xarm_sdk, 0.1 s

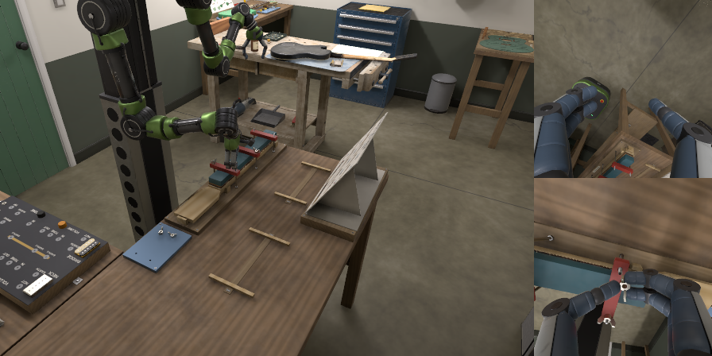R 433 -64 985, 0 0 -100, 35 -94 0, 4, tips 0 -12 129, 12 10 130, -12 10 131. L 79 700 1147, 0 0 -100, 87 50 0, 71, tips 0 45 145, 12 -43 146, -12 -44 146. Base. Camera 1129 -1088 1787, -39 72 -57, 88 48 2
right.set_servo_cartesian([433.1, -63.8, 984.8, -179.7, 0.0, 20.2])
right.set_gripper_position(30)
right.move_thumb(0.0, -11.6, 129.3)
right.move_index(11.5, 9.9, 130.1)
right.move_middle(-11.5, 10.0, 130.8)
left.set_servo_cartesian([78.7, 700.5, 1147.2, -179.9, -0.2, 119.9])
left.set_gripper_position(482)
left.move_thumb(0.0, 45.1, 145.4)
left.move_index(11.5, -43.1, 146.2)
left.move_middle(-11.5, -43.8, 146.3)
base.move(0.0, 0.0, 0.0)

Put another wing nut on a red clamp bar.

right.set_servo_cartesian([437.7, -57.4, 982.3, -176.8, 0.1, 20.2])
right.set_gripper_position(2)
right.move_thumb(0.0, -8.1, 126.9)
right.move_index(11.5, 7.2, 128.5)
right.move_middle(-11.5, 7.0, 128.7)
left.set_servo_cartesian([78.7, 700.6, 1147.3, -179.9, -0.2, 119.9])
left.move_thumb(0.0, 45.6, 144.9)
left.move_index(11.5, -43.5, 146.2)
left.move_middle(-11.5, -43.4, 146.2)
base.move(0.1, 0.1, 0.0)
